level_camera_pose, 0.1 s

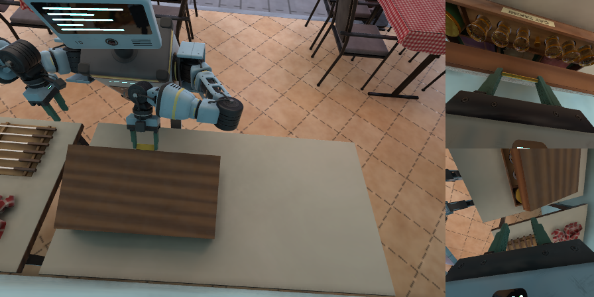R -528 679 519, 6 98 -18, -5 -17 -98, 46. L -250 796 463, -3 84 -54, 100 0 -5, 70. Base. Camera 1022, 5 86 50, 100 -6 0
R368670380506598482495483402046 L437699366497584446600500495070 B500500500

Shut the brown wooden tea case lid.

L437704368497585448600500495064
